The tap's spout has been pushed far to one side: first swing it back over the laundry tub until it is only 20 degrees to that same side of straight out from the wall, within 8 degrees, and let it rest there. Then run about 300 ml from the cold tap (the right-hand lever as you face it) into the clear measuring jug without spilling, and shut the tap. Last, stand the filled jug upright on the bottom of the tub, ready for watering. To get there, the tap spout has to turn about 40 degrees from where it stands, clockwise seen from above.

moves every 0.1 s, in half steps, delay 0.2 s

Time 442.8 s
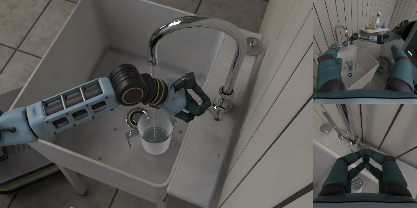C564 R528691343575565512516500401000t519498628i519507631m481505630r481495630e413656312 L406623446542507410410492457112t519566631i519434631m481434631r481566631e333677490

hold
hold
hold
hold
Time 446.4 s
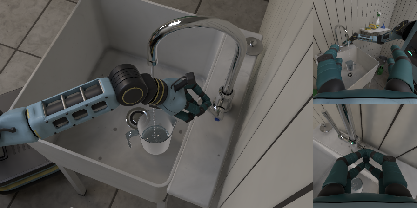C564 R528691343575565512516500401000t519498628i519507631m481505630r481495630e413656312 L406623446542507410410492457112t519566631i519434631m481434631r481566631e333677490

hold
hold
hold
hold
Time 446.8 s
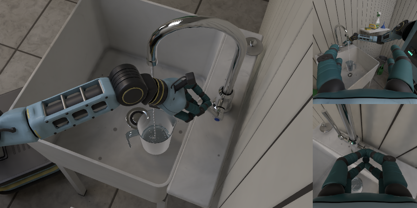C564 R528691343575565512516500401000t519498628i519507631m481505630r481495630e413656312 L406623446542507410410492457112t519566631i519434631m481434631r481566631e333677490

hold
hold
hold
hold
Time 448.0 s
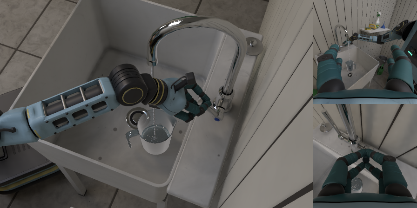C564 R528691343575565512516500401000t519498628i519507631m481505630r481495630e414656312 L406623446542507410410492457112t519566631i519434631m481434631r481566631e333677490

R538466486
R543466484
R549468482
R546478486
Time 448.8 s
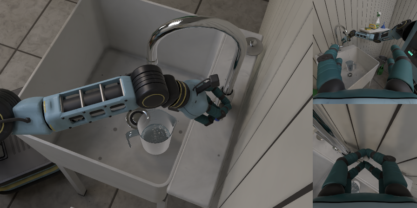C564 R538685338574567512516500401000t519498629i519507631m481505630r481494630e423651318 L405623446542507410410492457112t519566631i519434631m481434631r481566631e333677490

hold
hold
hold
R506494500t499512493i500475484m500477485r500525484
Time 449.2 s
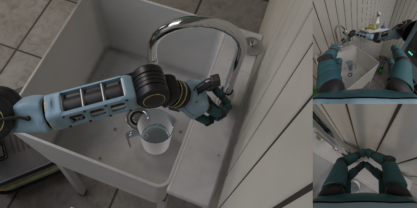C564 R539685338573567512516500401000t519498629i519507631m481505630r481493630e423651319 L405623446542507410410492457112t519566631i519434631m481434631r481566631e333677490

R498496501t499497499i500492494m500495495r500508494
R496496501t500481502i500514500m500516501r500486500
R494494500t500489503i500507501m500509502r500493501
R479496498t500482502i500519501m500520502r500480502
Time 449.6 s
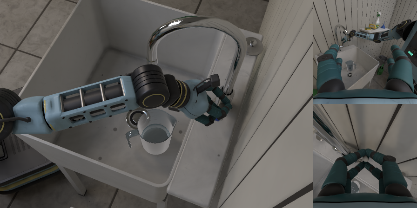C564 R539685339574566512516500401000t518492629i519507629m481507629r481493629e422651318 L406623446542507410410492457112t519566631i519434631m481434631r481566631e333677490

R459496496t500494501i500508501m500509501r500490501
R427498494500500500500t500485500i500517500m500517500r500483500
R400504494499500504500t500496500i500505500m500505500r500495500e429502428
R381518502497498511500t500486500i500515500m500514500r500486500e425496427
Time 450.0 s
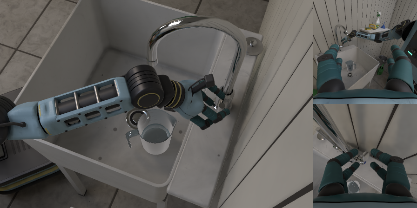C564 R533685338575565512516500401031t519476631i519523631m481524631r481476631e417652312 L406623446542507410410492457112t519566631i519434631m481434631r481566631e333677490

R376534512498496520500t500496500i500505500m500505500r500495500e433490439
R378550520497494524500t500485500i500516500m500515500r500485500e443488453
R384564524496494526500t500496500i500505500m500505500r500495500
R396580529496492526500t500486500i500515500m500515500r500485500
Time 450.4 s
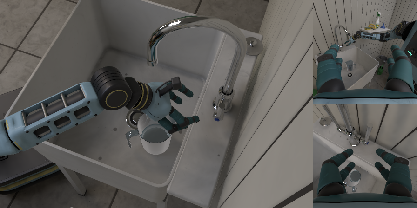C564 R513690339569571512517500401054t519465632i519534631m481535631r481465631e405651301 L406623446542507410410492457112t519566631i519434631m481434631r481566631e333677490

R409594531495492525500t500495500i500506500m500506500r500494500
R427608534496490520500t500484500i500516500m500516500r500484500
R441616533497488516500t500492500i500507500m500507500r500493500
R456620535497486511500t500484499i500517499m500517499r500484499
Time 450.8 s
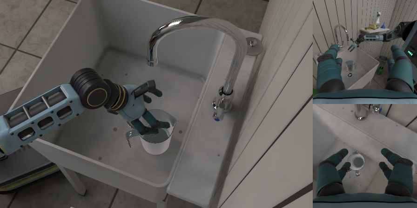C564 R497705344559580513522499402078t519453632i519547632m481546632r481453632e399652298 L406623446542507410410492457112t519566631i519434631m481434631r481566631e333677490

R465622536499484509500t500494499i500508499m500508499r500492499
R472622536498484507500t500484497i500518497m500518497r500482497e495552545
R473618534500486506500t500495500i500507500m500507500r500493500
R477596528499490504500t500485494i500516494m500516494r500484494
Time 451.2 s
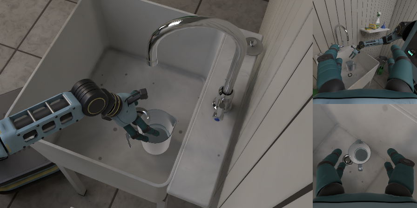C564 R491727350552584516530500405107t519438631i519561631m481561631r481439631e398660304 L406623446542507410410492457112t519566631i519434631m481434631r481566631e333677490

R483568520499492503500t500484490i500517490m500517490r500483490
R491536511
hold
hold
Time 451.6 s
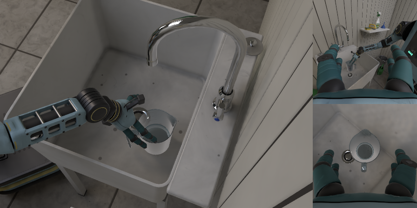C564 R488740354549585519535500406112t519420622i519579623m481579623r481421623e398665310 L406623446542507410410492457112t519566631i519434631m481434631r481566631e333677490

hold
hold
hold
hold
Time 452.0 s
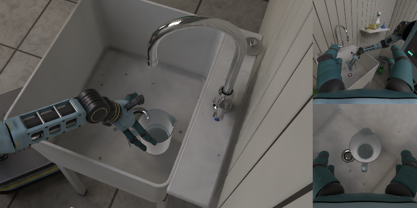C564 R488741354549585519536500407112t519417620i519583620m481583620r481417620e398666310 L406623446542507410410492457112t519566631i519434631m481434631r481566631e333677490

R497500499
hold
hold
hold
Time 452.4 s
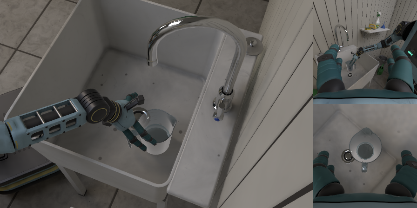C564 R488741354549585519535500407112t519417620i519583620m481583620r481417620e398666310 L406623446542507410410492457112t519566631i519434631m481434631r481566631e333677490

R505510503
R514526504t500501501i500499501m500499501r500501501
R524548509
R533566513
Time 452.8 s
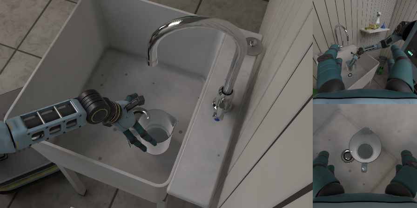C564 R489743354549585519536500407112t519417621i519583620m481583620r481417621e399666312 L406623446542507410410492457112t519566631i519434631m481434631r481566631e333677490

R538578515t500504502i500495503m500495503r500506503
R539578517t500499499i500501499m500501499r500500499
R532566515t500502501i500496502m500496502r500504502
R523548512t500499499i500501499m500501499r500498499
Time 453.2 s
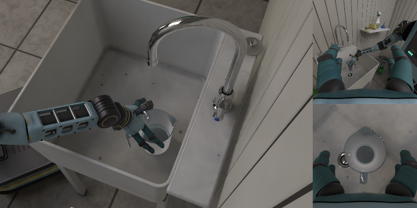C564 R495756356549585519536500407112t519420622i519580622m481580622r481421622e406670323 L406623446542507410410492457112t519566631i519434631m481434631r481566631e333677490

R513526507
hold
hold
hold
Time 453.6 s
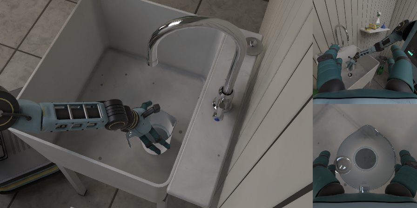C564 R499762358549585519536500407112t519419621i519581622m481581622r481419622e411671332 L406623446542507410410492457112t519566631i519434631m481434631r481566631e333677490

hold
hold
Rt500512508i500488508m500488508r500512508
hold
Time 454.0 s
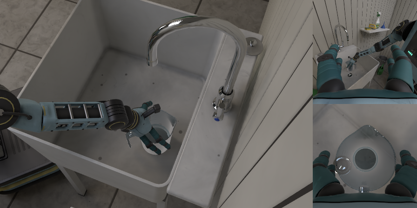C564 R499762358549585519536500407112t519419621i519581621m481581621r481419622e411671332 L406623446542507410410492457112t519566631i519434631m481434631r481566631e333677490

Rt500511508i500488508m500488508r500513508
Rt500511504i500487504m500488504r500513504
Rt500501500i500500499m500501499r500513502
R498500501t500499499i500502499r500510501
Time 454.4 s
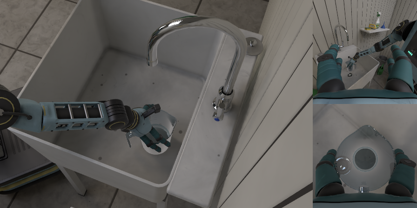C564 R499762358550585518535500406112t519430629i519571629m481570629r481433630e411671332 L406623446542507410410492457112t519566631i519434631m481434631r481566631e333677490

Rt500506502i500491504m500492503r500507503
Rt500518506i500470509m500471508r500521506
Rt500529507i500454508m500456508r500543504
Rt500531506i500453506m500455505r500550501
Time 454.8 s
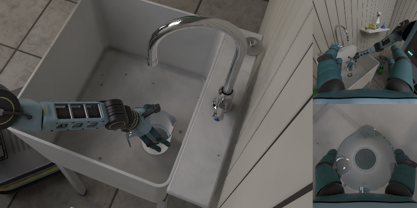C564 R499762358550585518535500407112t519433630i519569629m481567630r481438631e411671332 L406623446542507410410492457112t519566631i519434631m481434631r481566631e333677490

R500494500m500458504r500551500
R500478500r500547501
R495454506
R490428514500496500500i500455505r500547501
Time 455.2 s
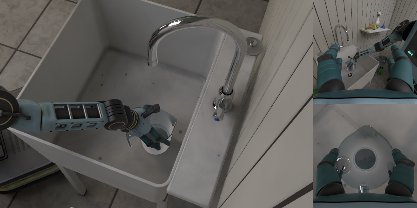C564 R499761358550585519536500407112t520436631i519567630m481564631r481439632e410671331 L406623446542507410410492457112t519566631i519434631m481434631r481566631e333677490

R475424533500488500500e474494450
R459440557500480500500
R446462580500472500500
R438480591500468500500
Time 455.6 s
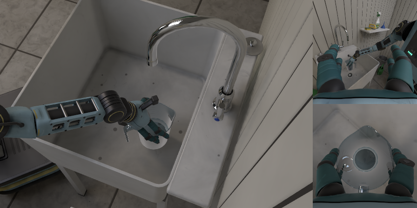C564 R495750362548585521540499409112t520436631i519567630m481564631r481439632e406670323 L406623446542507410410492457112t519566631i519434631m481434631r481566631e333677490

R436490596502468499500
R435496598503468501500
R435496598503466501500
R435496598500466500500t498528505i501455505m501460504r501548501
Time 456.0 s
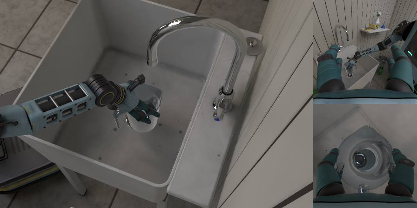C564 R485748378544585529556499417112t520436631i519567630m481564631r481439632e403671322 L406623446542507410410492457112t519566631i519434631m481434631r481566631e333677490

R436498596500466500500e496514526
R438500595500468500500e495516531
R445512585501472502500i501456505m501460504r501548501
R454532567500478500500i501456505m501460505r501548501
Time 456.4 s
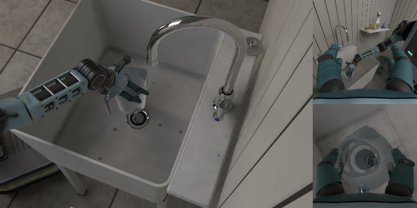C564 R474749395537585537571499430112t520436631i519567630m481564631r481439632e402673326 L406623446542507410410492457112t519566631i519434631m481434631r481566631e333677490

R468548544502484499500i501456505m501460505r501548501
R481552521i501456505m501460505r501548501
R492546507i501456505m501460505r501548501
R496532501t497529505i502456505m502460505r502548501
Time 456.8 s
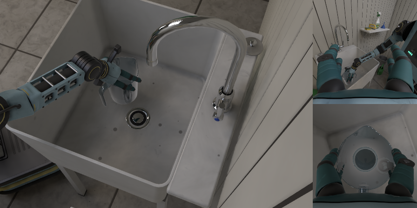C564 R468756404533585541579500438112t520436631i519567630m481564631r481439632e402676332 L406623446542507410410492457112t519566631i519434631m481434631r481566631e333677490

R497520499i502456505m502460505r502548501
Ri502456505m502460505r502549501
Ri502456505m502460505r502549501
Ri502455504m502460504r502548500
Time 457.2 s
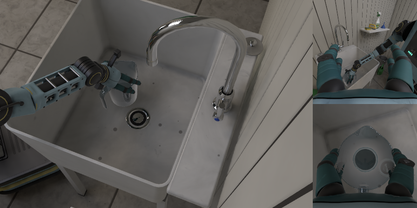C564 R468761405533585542579500439112t519436631i519567630m481564631r481440632e403676335 L406623446542507410410492457112t519566631i519434631m481434631r481566631e333677490

Ri502455504m502460504r502548500
Ri502456504m502460504r502548500
R497500499t498521504i501467506m501470505r501537503
Rt499507502i500489504m500490503r500512503
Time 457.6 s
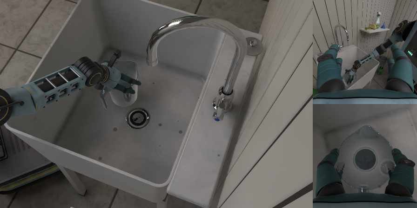C564 R468761405533585542579500438112t519436631i519567630m481564631r481440632e403676335 L406623446542507410410492457112t519566631i519434631m481434631r481566631e333677490

Rt500499500i500501500m500501500r500499500
Rt500497499i500503499m500503500r500497500
R500498500t500495498i500504498m500504499r500495499
Rt499484490i500514490m500515491r500482490
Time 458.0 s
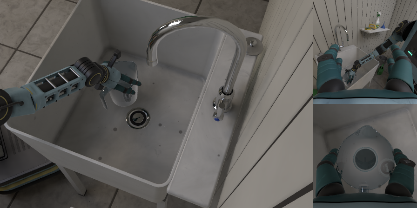C564 R468761405533585542579500438112t520434630i519570629m481568629r481437631e403676335 L406623446542507410410492457112t519566631i519434631m481434631r481566631e333677490

Rt499482488i500514490m500516489r500480487
Rt499489493i500508494m500513491r500484489
Rt500498499i500502499m500504497r500494496
Rm500499500r500501500
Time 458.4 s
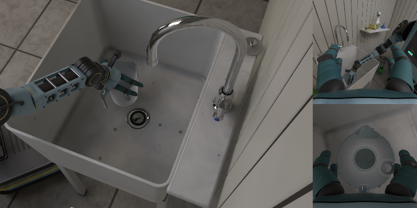C564 R468761405533585542579500438112t519418621i519582621m481582621r481419621e403676335 L406623446542507410410492457112t519566631i519434631m481434631r481566631e333677490

R497496499t500501501i500499501m500499501r500501501
R494486495
R491468490
R486440481
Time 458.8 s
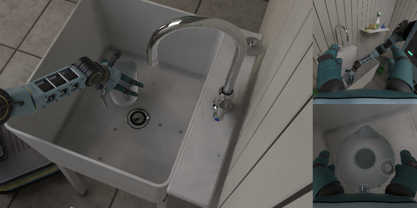C564 R468761405533585542579500438112t519419622i519581622m481582621r481419621e403676335 L406623446542507410410492457112t519566631i519434631m481434631r481566631e333677490

R481414474t500499499
R487394471504500499500t500503501i500495503m500495503r500505503
R497384470505500496500t500503502i500497502m500496502r500503502e492468427
R510380472510500493500t500507504i500491505m500491505r500509505
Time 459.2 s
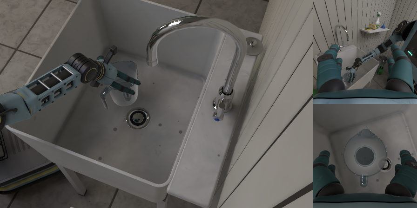C564 R466748401533585542579499438112t519419621i519580622m481581622r481420622e401673324 L406623446542507410410492457112t519566631i519434631m481434631r481566631e333677490

R519380475512498492500t500503502i500497502m500497502r500503502
R528382476515498489500t500503501i500494503m500494503r500506503
R535382478517498488500t500508504i500486506m500486506r500514506
R537386478517500488500t500500501i500497501m500498501r500502501
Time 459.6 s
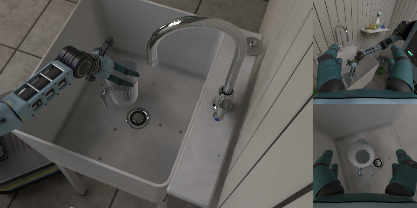C564 R469728396537580547579500438112t519424625i519574626m481575625r481426626e401666313 L406623446542507410410492457112t519566631i519434631m481434631r481566631e333677490

R536390480515500489500t500506503i500489504m500489504r500511504
R528412483513500489500t500497499i500503500m500502500r500498500
R519436488t500500501i500506498m500505498r500495498
R511464494t500498500
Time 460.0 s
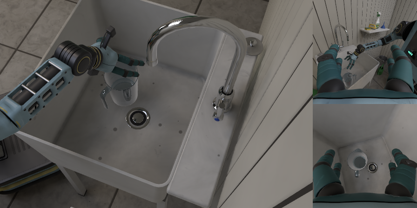C564 R475709393542573554579500438112t519429627i519566630m481566630r481434630e403658305 L406623446542507410410492457112t519566631i519434631m481434631r481566631e333677490

R504484499503500497500m500505498r500495498
R500494500i500502499
hold
R497498499500500500500
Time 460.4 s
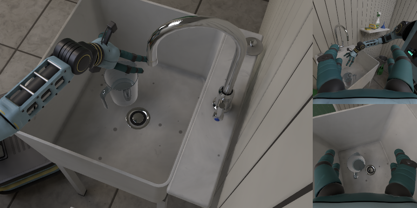C564 R477705392544571556579500438112t519427627i519573627m481573627r481427627e403656304 L406623446542507410410492457112t519566631i519434631m481434631r481566631e333677490

hold
hold
hold
hold
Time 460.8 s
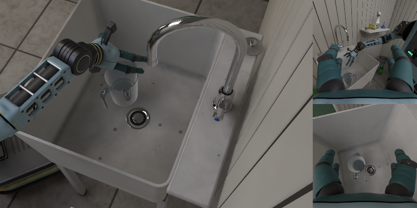C564 R477705392544571556579500438112t519427627i519573627m481573627r481427627e403656303 L406623446542507410410492457112t519566631i519434631m481434631r481566631e333677490

hold
hold
hold
hold
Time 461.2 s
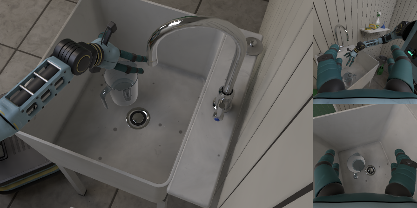C564 R477705392544571556579500438112t519427627i519573627m481573627r481427627e403656303 L406623446542507410410492457112t519566631i519434631m481434631r481566631e333677490

hold
hold
hold
hold
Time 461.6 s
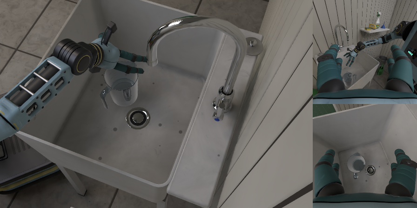C564 R477705392544571556579500438112t519427627i519573627m481573627r481427627e403656303 L406623446542507410410492457112t519566631i519434631m481434631r481566631e333677490

hold
hold
